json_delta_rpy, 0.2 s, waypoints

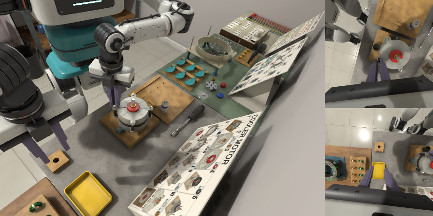R 522 -287 200, 0 0 -100, -13 99 0, 39. L 402 -57 124, 0 -1 -100, 78 63 0, 9. Base. Camera 816 -254 654, -43 48 -76, 62 77 13

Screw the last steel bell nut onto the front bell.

{"right": {"position": {"x": -0.2, "y": 0.3, "z": 0.3}}, "left": {"position": {"x": 2.7, "y": 2.3, "z": 0.0}, "rotation": {"roll": 0.5, "pitch": 0.2, "yaw": -27.5}, "grip": 0.00}, "base": {"forward": -0.1, "left": 0.1, "turn_left": 0.0}}
